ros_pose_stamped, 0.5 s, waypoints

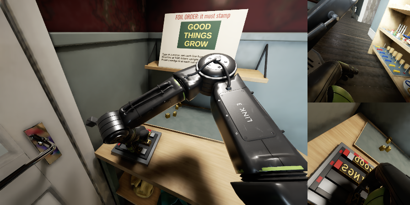R 428 -113 899, -1 0 -100, 68 -74 0, 10, tips 16 29 124, 15 63 125, 7 45 63, -10 42 56, -22 41 51. L -63 381 401, -65 51 -56, 66 75 -7, 96, tips 15 12 123, 21 -106 124, 4 -106 125, -13 -107 122, -28 -104 102. Base. Head -26 31. Camera 102 -39 1299, 77 -38 -51, -44 -90 0
right_pose: {position: {x: 0.4276, y: -0.1126, z: 0.8986}, orientation: {x: 0.932, y: 0.363, z: -0.003, w: 0.000}}
right_gripper: {position: 0.0096}
right_thumb: {thumb_x: 0.0157, thumb_y: 0.0291, thumb_z: 0.1242}
right_index: {index_x: 0.0152, index_y: 0.0627, index_z: 0.1254}
right_middle: {middle_x: 0.0068, middle_y: 0.0446, middle_z: 0.0627}
right_ring: {ring_x: -0.0099, ring_y: 0.0424, ring_z: 0.0562}
right_little: {little_x: -0.0217, little_y: 0.0413, little_z: 0.0509}
left_pose: {position: {x: -0.0626, y: 0.3807, z: 0.4010}, orientation: {x: -0.325, y: -0.822, z: -0.136, w: 0.447}}
left_gripper: {position: 0.0960}
left_thumb: {thumb_x: 0.0150, thumb_y: 0.0120, thumb_z: 0.1231}
left_index: {index_x: 0.0211, index_y: -0.1057, index_z: 0.1242}
left_middle: {middle_x: 0.0040, middle_y: -0.1062, middle_z: 0.1253}
left_ring: {ring_x: -0.0126, ring_y: -0.1069, ring_z: 0.1215}
left_little: {little_x: -0.0282, little_y: -0.1044, little_z: 0.1022}
base: {forward: 0.0000, left: 0.0000, turn_left: 0.000}
head: {pan: -0.452, tilt: 0.535}

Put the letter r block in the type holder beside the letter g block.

right_pose: {position: {x: 0.4249, y: -0.1139, z: 0.8942}, orientation: {x: 0.930, y: 0.369, z: -0.002, w: 0.001}}
right_gripper: {position: 0.0000}
right_thumb: {thumb_x: 0.0169, thumb_y: 0.0444, thumb_z: 0.1197}
right_index: {index_x: 0.0177, index_y: 0.0481, index_z: 0.1209}
right_middle: {middle_x: 0.0067, middle_y: 0.0440, middle_z: 0.0634}
right_ring: {ring_x: -0.0100, ring_y: 0.0420, ring_z: 0.0563}
right_little: {little_x: -0.0212, little_y: 0.0412, little_z: 0.0510}
left_pose: {position: {x: -0.0631, y: 0.3802, z: 0.4015}, orientation: {x: -0.324, y: -0.823, z: -0.139, w: 0.445}}
base: {forward: 0.0001, left: 0.0000, turn_left: 0.000}
